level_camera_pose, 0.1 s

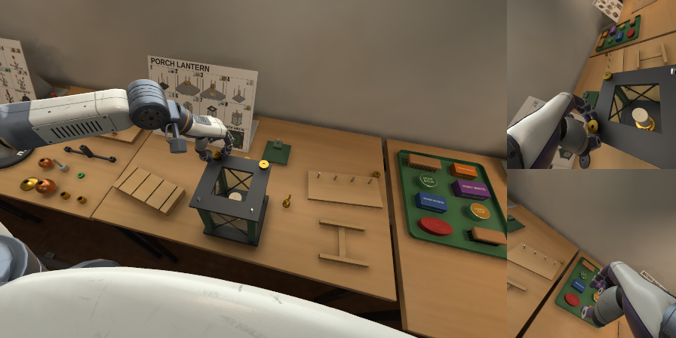R 482 347 187, 0 100 0, 26 0 97, 22, tips 15 21 124, 15 73 125, 6 43 74, -10 40 66, -21 40 59. L -101 470 375, 0 100 -1, -88 0 -48, 30, tips 16 -24 124, 24 -70 126, 7 -70 125, -10 -40 66, -21 -39 60. Base. Head 14 55. Camera 1454, 0 82 57, 100 0 0
R621587297500600500526500597022t500500500i500500500m500500500r500500500l500500500 L475617344500600499412500452030t500500500i500500500m500500500r500500500l500500500 B500500500 E500500

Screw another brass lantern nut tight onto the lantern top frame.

Rm500501500r500500499 L475617344500600499437499422031
